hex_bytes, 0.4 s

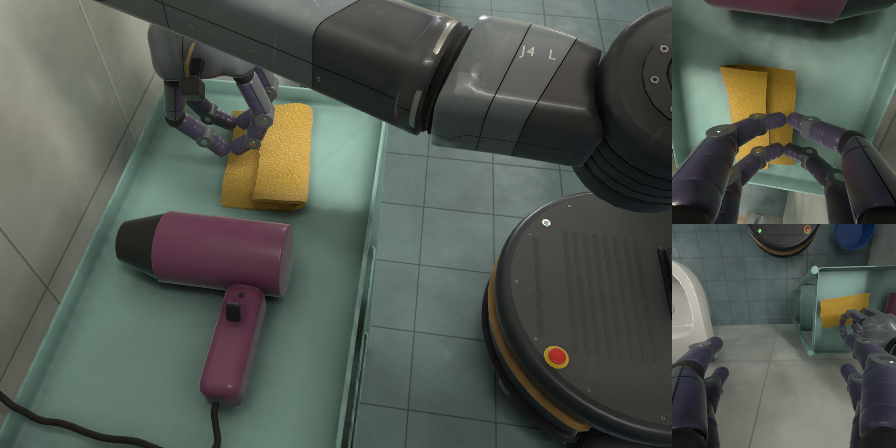R -86 255 729, 0 100 0, -15 0 -99, 151, tips 22 -87 176, 22 87 176, -22 87 176, -22 -87 176. L -126 509 510, 7 100 0, -100 7 3, 0, tips 22 13 173, 22 -7 171, -22 -8 172, -22 9 173. Camera 1356, -1 81 59, 100 1 0

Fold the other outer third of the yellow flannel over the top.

8008008008008008000008008008008008008008008008008008008008017D57D27998057FFB6480086980E80078281880078C812800883812
